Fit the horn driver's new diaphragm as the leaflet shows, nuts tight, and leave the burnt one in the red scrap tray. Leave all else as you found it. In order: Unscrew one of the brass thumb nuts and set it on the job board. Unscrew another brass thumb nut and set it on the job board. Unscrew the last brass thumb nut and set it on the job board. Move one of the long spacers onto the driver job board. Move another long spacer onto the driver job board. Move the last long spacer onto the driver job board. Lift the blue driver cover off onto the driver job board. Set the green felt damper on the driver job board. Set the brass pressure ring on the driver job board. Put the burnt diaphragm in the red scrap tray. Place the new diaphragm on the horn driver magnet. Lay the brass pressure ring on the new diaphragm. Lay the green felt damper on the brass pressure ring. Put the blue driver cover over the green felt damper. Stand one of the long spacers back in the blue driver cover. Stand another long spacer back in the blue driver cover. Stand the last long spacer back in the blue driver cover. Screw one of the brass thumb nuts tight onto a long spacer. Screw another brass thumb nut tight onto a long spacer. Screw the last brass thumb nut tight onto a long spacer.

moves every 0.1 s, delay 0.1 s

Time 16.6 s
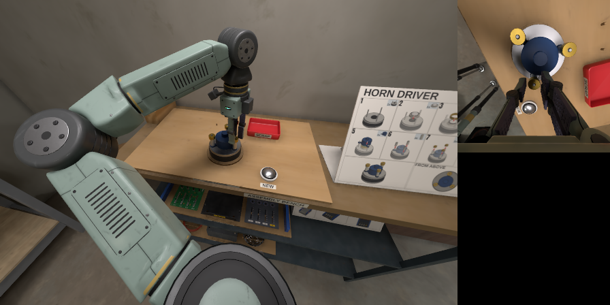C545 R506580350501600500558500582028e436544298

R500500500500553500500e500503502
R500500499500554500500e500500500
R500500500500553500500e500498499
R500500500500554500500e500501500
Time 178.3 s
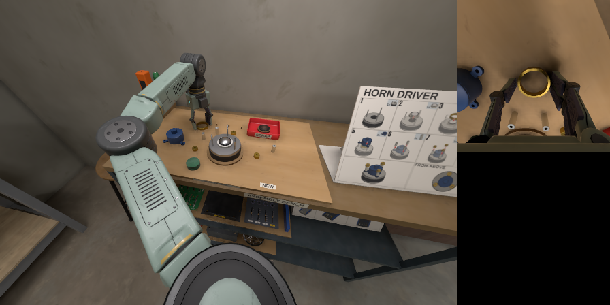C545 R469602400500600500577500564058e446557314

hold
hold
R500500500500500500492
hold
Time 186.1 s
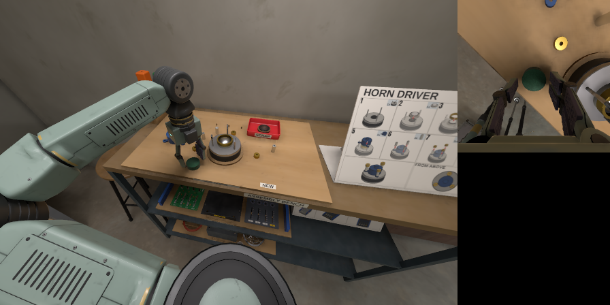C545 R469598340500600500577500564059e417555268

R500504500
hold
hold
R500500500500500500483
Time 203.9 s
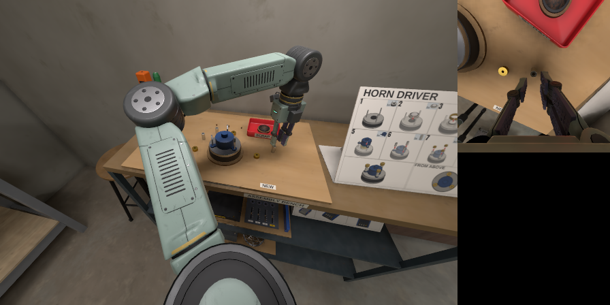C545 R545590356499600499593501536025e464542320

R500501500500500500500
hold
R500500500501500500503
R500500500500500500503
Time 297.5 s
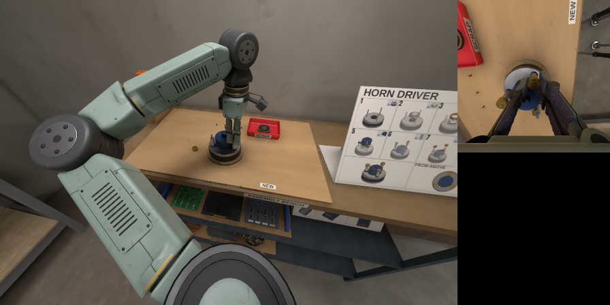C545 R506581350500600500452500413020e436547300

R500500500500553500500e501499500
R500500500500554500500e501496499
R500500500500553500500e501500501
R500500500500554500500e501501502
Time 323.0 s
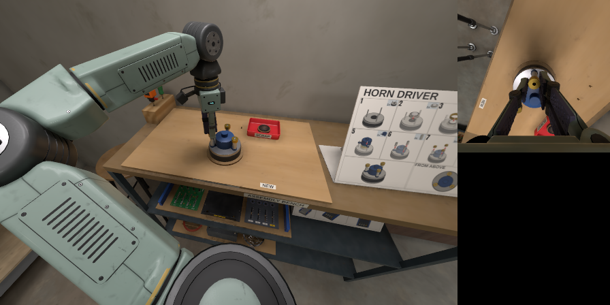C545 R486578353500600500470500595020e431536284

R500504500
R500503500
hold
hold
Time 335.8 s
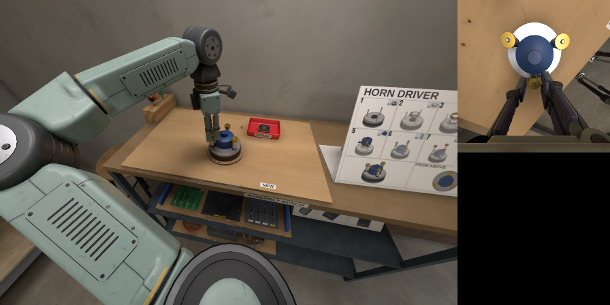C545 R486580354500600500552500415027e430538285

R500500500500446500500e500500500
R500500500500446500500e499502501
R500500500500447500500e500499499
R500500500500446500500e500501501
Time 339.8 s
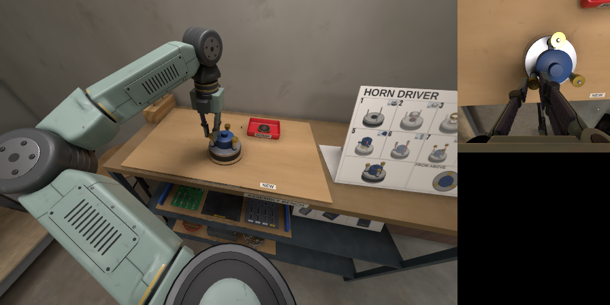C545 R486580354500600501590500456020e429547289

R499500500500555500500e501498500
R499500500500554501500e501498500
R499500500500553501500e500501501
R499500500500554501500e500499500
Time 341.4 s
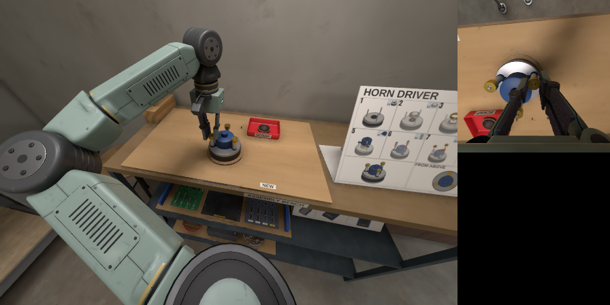C545 R486580354500600499406500535024e429550291

hold
R501500500500497500500
R500500500500487500500
R500500500500475500500
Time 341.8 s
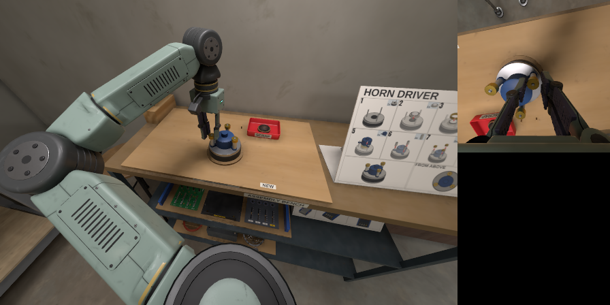C545 R486580354500600499407500536028e429550292

R500500499500462500500e501483490
R500500499500451500500
R500500500500448500500
R500500500500445500500
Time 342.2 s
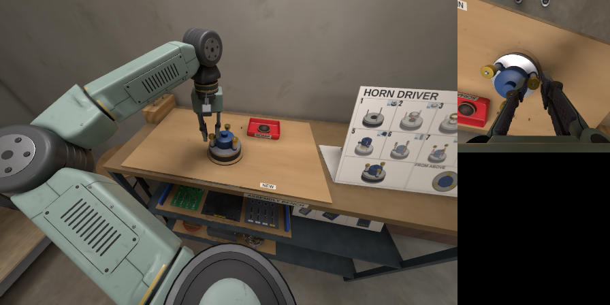C545 R486581353500600499404500472028e430542287

R500499500500446500500e503489493
R500500500501447500500e501496497
R500500501501447500500e499500499
R500500500500446500500e499502501
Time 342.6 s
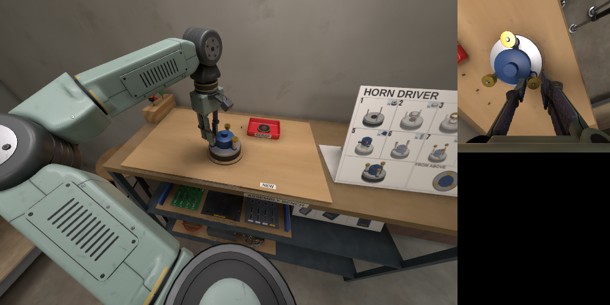C545 R486580354500600500454500411028e430538285

R500500500500445500500e500500500
R500500500500446500500e499502500
R500500500500446500500e500500499
R500500500500447500500e500500500
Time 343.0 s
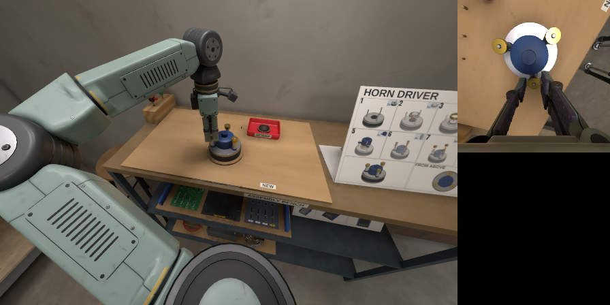C545 R486580354500600500534500406028e430539285

R500500500500447500500e499502501
R500500500500447500500e500500500
R500500500500447500500e500501500
R500500500500446500500e500500499
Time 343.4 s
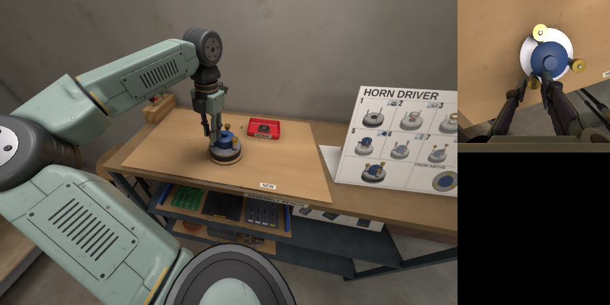C545 R486580354500600500587500451028e430539285

R500500500500445500500e499501500
R500500500500447500500e500497498
R500500500500447500500e501497499
R500500500500446500500e500500500
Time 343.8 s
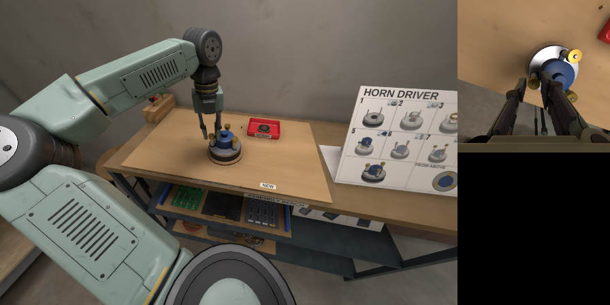C545 R486580354500600500592500540028e431538285

R500500500500447500500e500500500
R500500500500446500500e500502501
R500500500500446500500e500500500
R500500500500449500500e500500501
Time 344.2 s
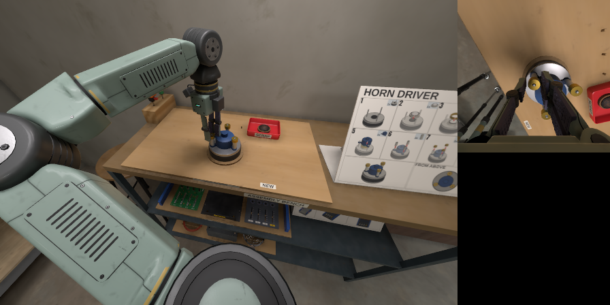C545 R486580354500600500534500594028e431538285

R500500500500456500500
R501500500500467500500e503492496
R500500500500482500500
hold
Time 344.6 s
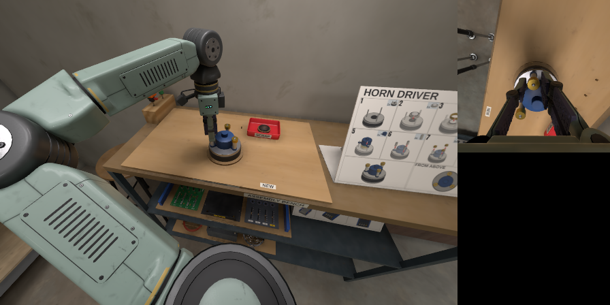C545 R486580354500600500476500597028e431536284

R500500500
R500500500500501500484
hold
R500500500500500500500
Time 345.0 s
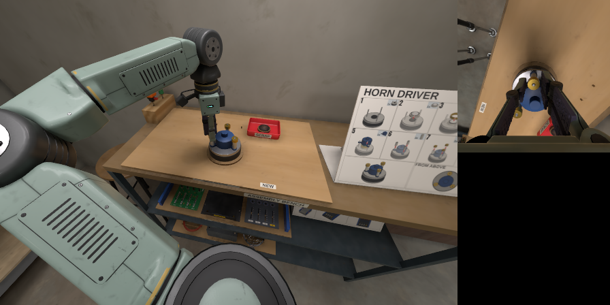C545 R486580354500600500475500597024e431536284

hold
hold
hold
hold
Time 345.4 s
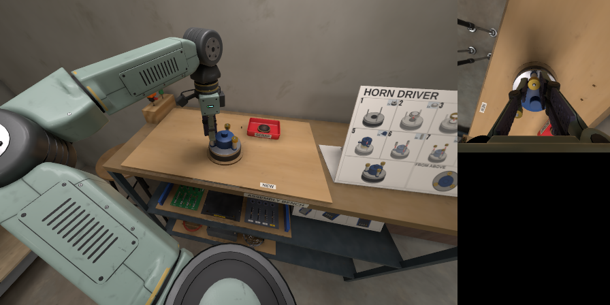C545 R486580353500600500474500597021e431536284

hold
hold
hold
R500500501500512500500
R500500501500526500500
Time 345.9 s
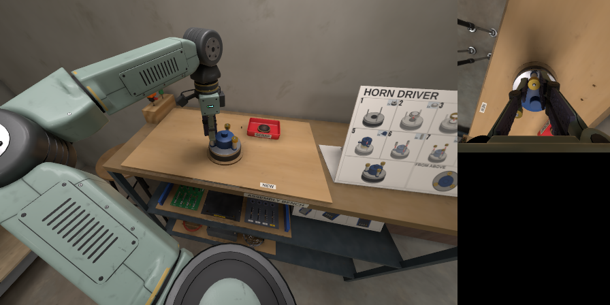C545 R486580353500600500475500597020e431536284

R500500501500540500500
R500500501500550500500
R500500501500554500500
R500500501500555500500
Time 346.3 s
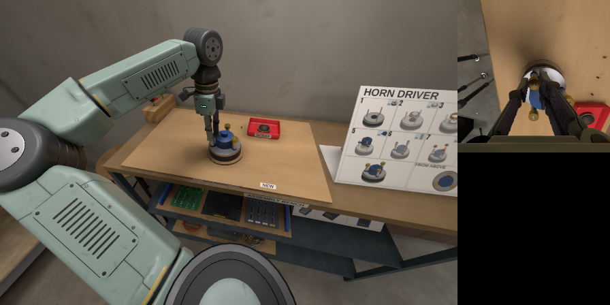C545 R486580354500600500539501592020e429544288

R500500500500554500500e498509504
R500500500500555499500e499505502
R500500500500554499500e499502500
R500500500500555500500e500497498
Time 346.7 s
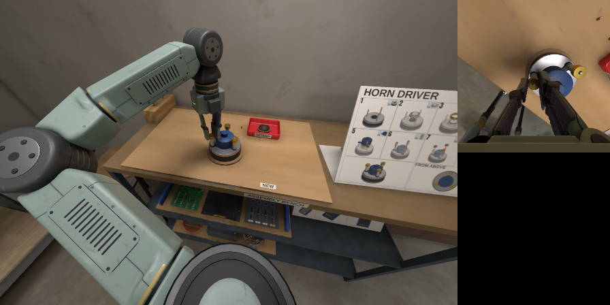C545 R486580354500600500590500544020e429547290

R500500500500554500500e500499499
R500500500500553500500e500501500
R500500500500553500500e499502500
R500500500500554500500e499500499
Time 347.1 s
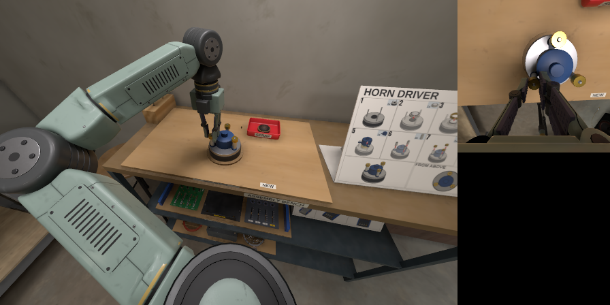C545 R486580354500600500589500455020e429547290

R499500500500553500500e500501501
R499500500500553500500e500498498
R499500500500553500500e500501501
R499500500500553500500e500499500
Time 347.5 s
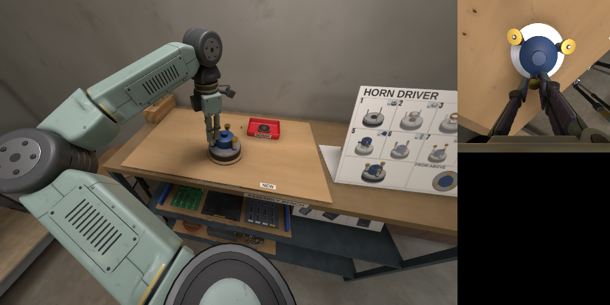C545 R486580354500600500529500404020e429547290

R499500500500555500500e500502502
R499500500500553500500e501500501
R499500500500553500500e501499500
R499500500500553500500e501497499
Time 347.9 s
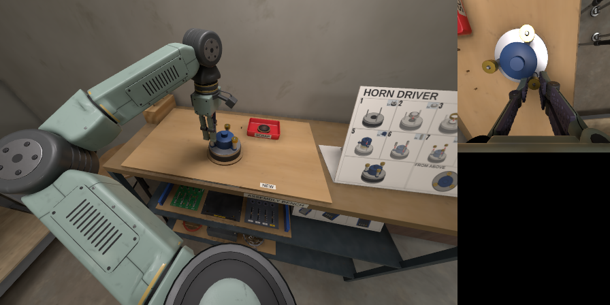C545 R486581354501600500450500413020e429547290

R499500500500554501500e500500500
R499500501500554500500e500499500
R499500501500554500500e500502501
R499500501501553500500e500499499
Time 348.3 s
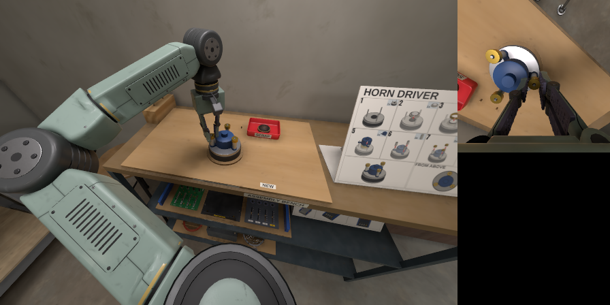C545 R486581354501600499403500477020e429548290

R499500501501544500500
R499500501501531500514
R499500501501517500507
R499500501500506500500
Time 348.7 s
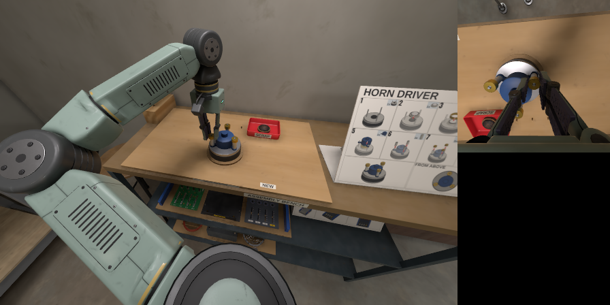C545 R486581354500600500406500535025e428550291

R500500500
R500500500500498501500
R500500500500487501500
R500500500500474500500e501488493
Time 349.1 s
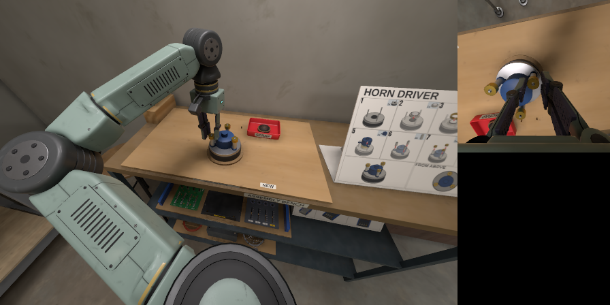C545 R486581354500600500406500534028e429549291

R500500500500461500500
R500500500500451500500
R500500500501447500500
R500500499501446500500
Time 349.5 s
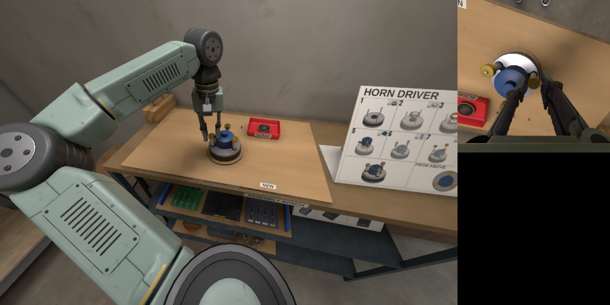C545 R486581354500600499404499472028e430541287

R500499500500447499500e502490494
R500499500500447499500e499500499
R500500500500445500500e499501500
R500501500500445500500e499503501
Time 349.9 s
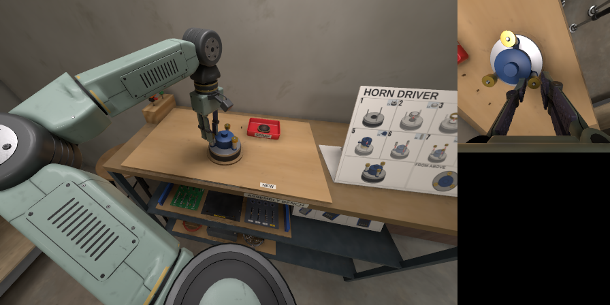C545 R486581354500600500455500411027e431539285

R500500500500447500500e500501500
R500500501500446500500e500500500
R500499500500445500500e499501500
R500500500500446500500e500500500
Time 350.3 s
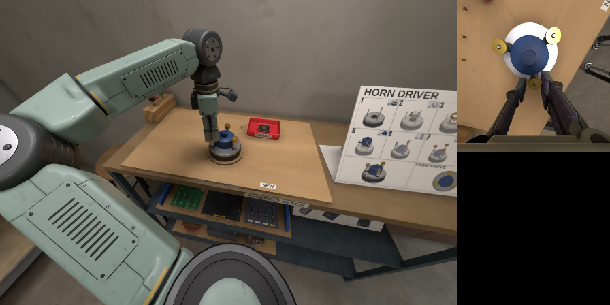C545 R486581354500600500533500406027e430539285

R500500500500446500500e499502501
R500500500500447500500e501497499
R500500500500447500500e501498499
R500500500500447500500e501499499
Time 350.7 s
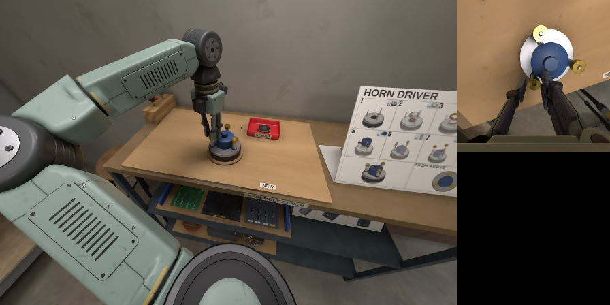C545 R486581354500600500592500460028e431539285

R500500500500446500500e500500500
R500500500500447500500e499502501
R500500500500446500500e500499500
R500500500500446500500e500501501
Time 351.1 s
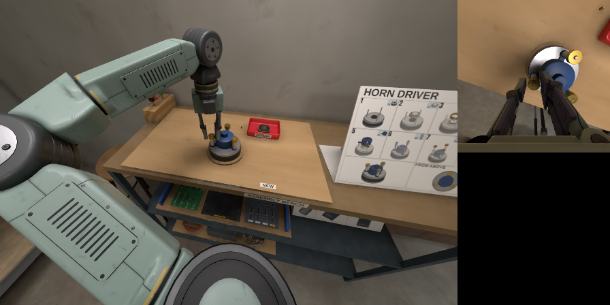C545 R486581354500600500592500539027e431538285

R500500500500446500500e500500500
R500500500500446500500e500501501
R500500500500447500500e500502502
R500500500500449500500e500500500
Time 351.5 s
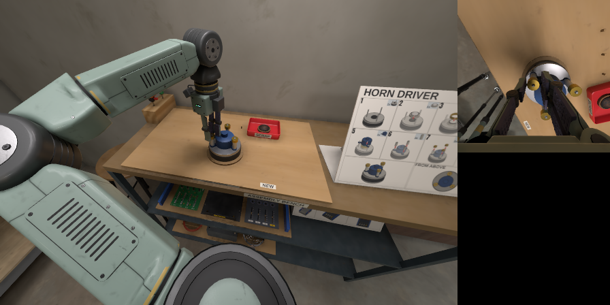C545 R486581354500600500534500594027e430539285

R500500500500456500500
R500500500500467500500
R500500500500482500500
hold
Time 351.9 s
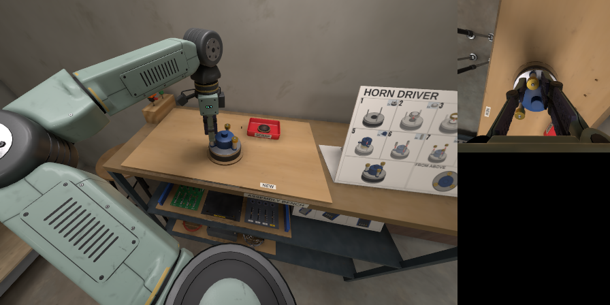C545 R486581354500600500476500597028e432535284

hold
R500499500500500500484
hold
R500500500
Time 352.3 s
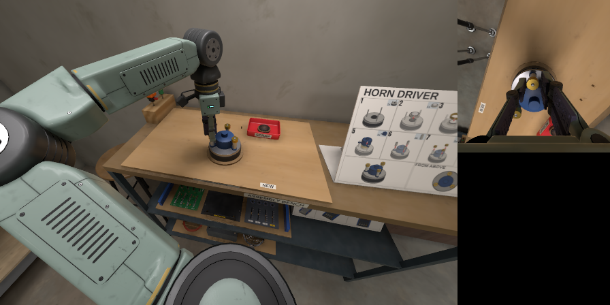C545 R486580354500600500474500597027e432535283

hold
hold
hold
hold
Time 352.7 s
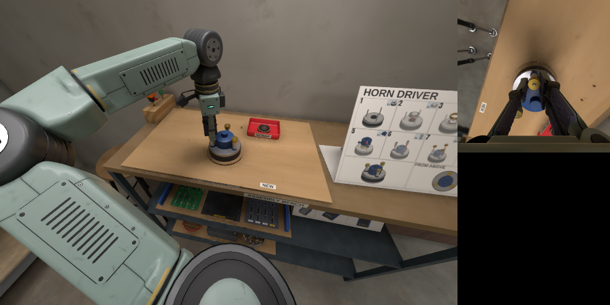C545 R486581354500600500474500597021e432535284

hold
hold
hold
R500500502500523500500
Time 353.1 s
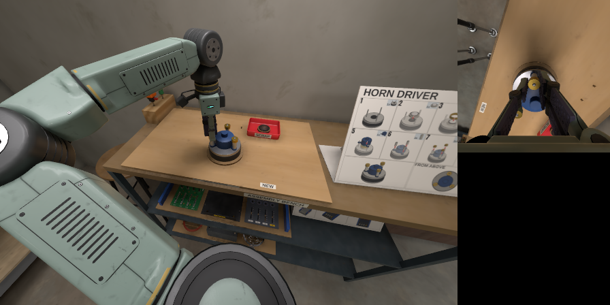C545 R486581354500600500474500597020e432535284

R500500502500545500500e494522512
R500500502500553500500
R500500502501553499500
R500500502501554499500
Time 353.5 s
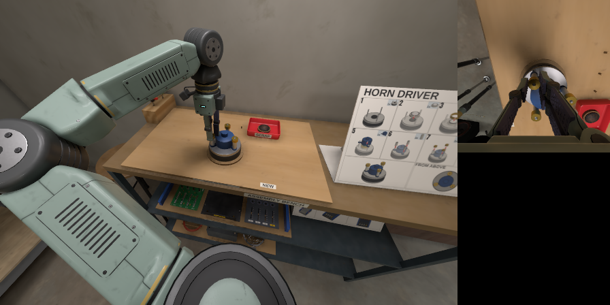C545 R486580354500600500544500590020e429544288

R500500502500554500500e498510505
R500500502500553500500e499505503
R500501501500553500500e500500500
R500501501500554499500e499502500
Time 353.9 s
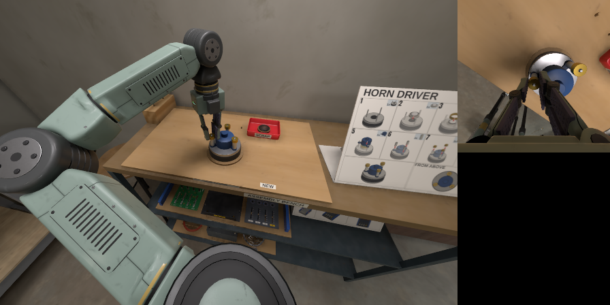C545 R486581354500600500595500531020e429547290

R500501501500554499500e500500499
R500501501500553500500e499504501
R500501501500552500500e500500500
R500501501500553500500e499499498
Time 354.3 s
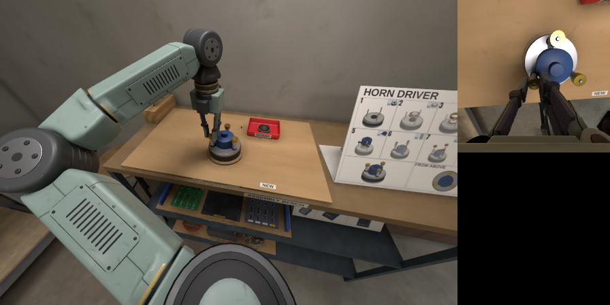C545 R486581354500600500592500461020e429548290

R500501500500553499500e500497498
R500501500500553499500e499501499
R500501500500552500500e500499499
R499501500500541500500
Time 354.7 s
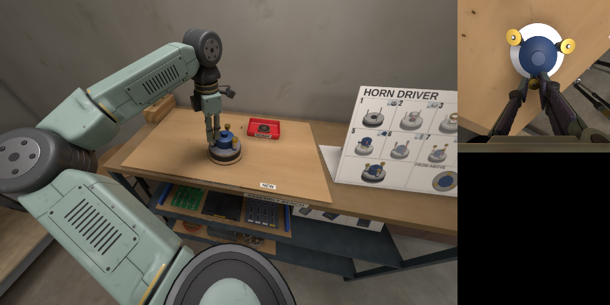C545 R486581354500600500536500407020e429547290

R499501500500531500500e499505502
R499501500500527500500e500497498
R499501500500526500500e501495498
R499501500500526500500
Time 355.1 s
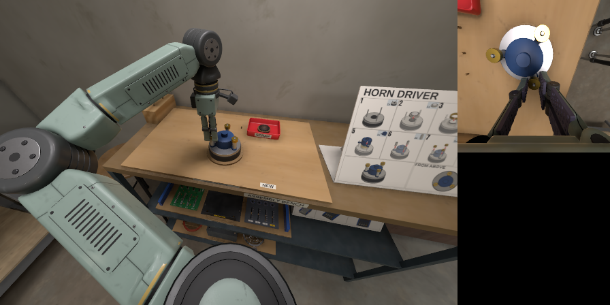C545 R486581354501600500484500401020e429547289

R499501500500525500500
R499500500500525500500e500497498
R499500500500526500500e501493496
R499500500500526501500
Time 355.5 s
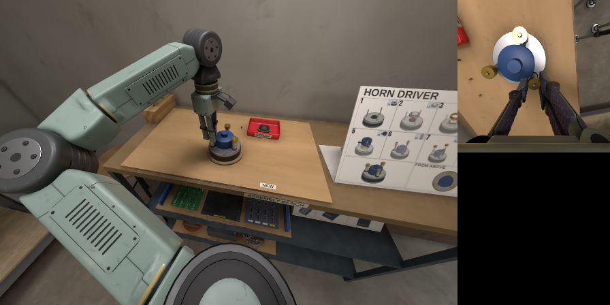C545 R486581354501600500447500415020e429547290

R499500501500526501500
R499500501500525500500e500497498
R499500501501525500500e500493495
R500500500500499500500e500501501
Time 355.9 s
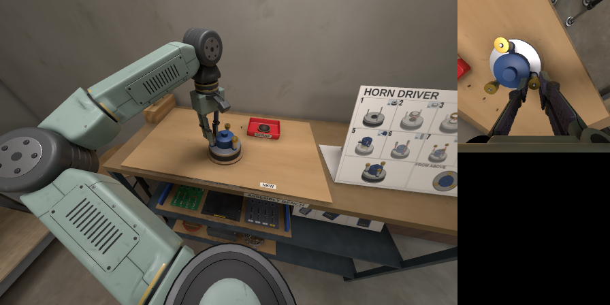C545 R486580354500600500419500441020e429547290

hold
hold
hold
hold
R500500500500509500500
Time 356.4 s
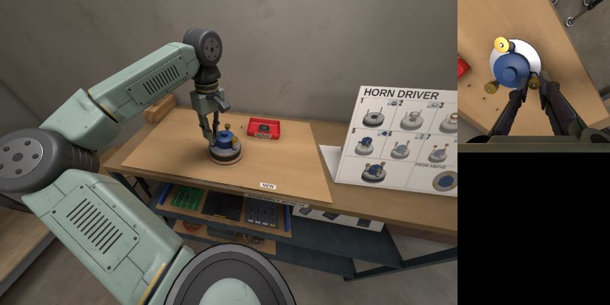C545 R486581354501600499425500434020e429548290

R500500500500519500500e501497499
R500500500500523500500e501492496
R500500500500522500500
R500500500500514500500
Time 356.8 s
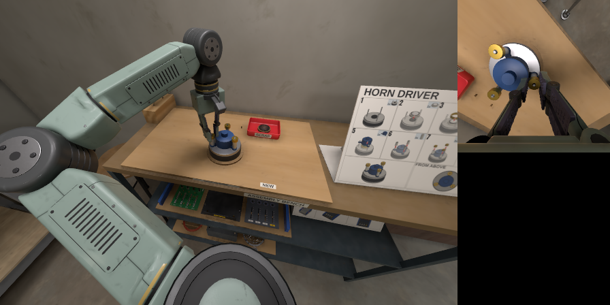C545 R486581354501600499413500451020e429547290

hold
hold
R500500501500501500515
R500500501500501500507
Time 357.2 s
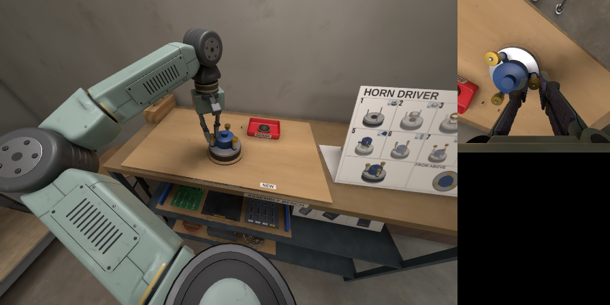C545 R486581354500600499407500462020e429547290

hold
hold
R500498500
R500491499
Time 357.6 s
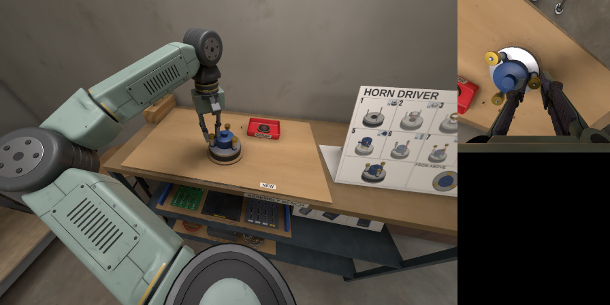C545 R486581354500600499407500463028e429547290

R500482499500500500504
R497476499500503500500
R493475499500507500511
R486479498501512500500
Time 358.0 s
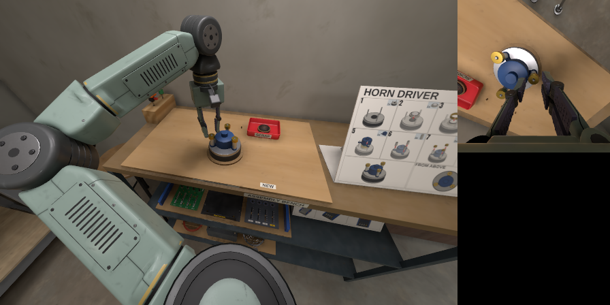C545 R486574353500600499406500465032e430545290

R480482497501517501514e497493489
R473484496500522501500e495492484
R468486495500524500515e494491480
R467490495500523500500e492498482
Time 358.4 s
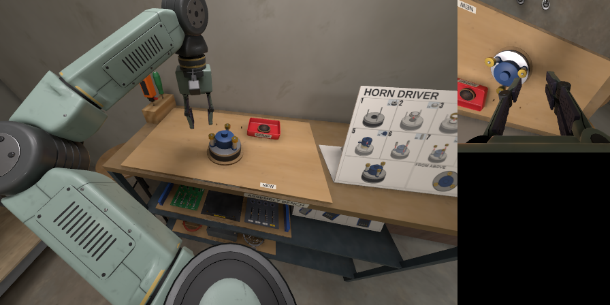C545 R476564352500600500400500494051e428541284

R469493495501521500507e492504487
R477496496501514500500e494503490
R485497497500506501500e497499493
R493498499e499499497
